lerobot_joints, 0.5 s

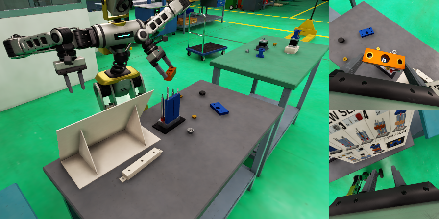R joints 109 81 -91 116 -84 98 -145, 377 -366 293, 14 0 -99, 0 -100 0, 40. L joints 124 7 -115 108 -92 89 -49, 441 63 284, 51 39 -77, 61 -79 0, 108. Torso joints 428. Base. Camera 1233 -534 703, -68 49 -55, 59 81 0
{"right_j1.pos": 109.1, "right_j2.pos": 81.3, "right_j3.pos": -91.0, "right_j4.pos": 115.8, "right_j5.pos": -84.0, "right_j6.pos": 98.2, "right_j7.pos": -145.3, "right_grip.pos": 36, "left_j1.pos": 124.4, "left_j2.pos": 7.5, "left_j3.pos": -114.7, "left_j4.pos": 108.2, "left_j5.pos": -92.4, "left_j6.pos": 89.0, "left_j7.pos": -48.7, "left_grip.pos": 98, "t1.pos": 427.5, "forward.pos": 0.0, "left.pos": 0.0, "turn_left.pos": 0.0}

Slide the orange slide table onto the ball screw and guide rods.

{"right_j1.pos": 109.1, "right_j2.pos": 81.3, "right_j3.pos": -91.0, "right_j4.pos": 115.8, "right_j5.pos": -84.0, "right_j6.pos": 98.2, "right_j7.pos": -145.3, "right_grip.pos": 36, "left_j1.pos": 118.0, "left_j2.pos": 10.7, "left_j3.pos": -117.1, "left_j4.pos": 111.0, "left_j5.pos": -109.3, "left_j6.pos": 75.0, "left_j7.pos": -64.0, "left_grip.pos": 89, "t1.pos": 427.8, "forward.pos": 0.0, "left.pos": 0.0, "turn_left.pos": 0.0}
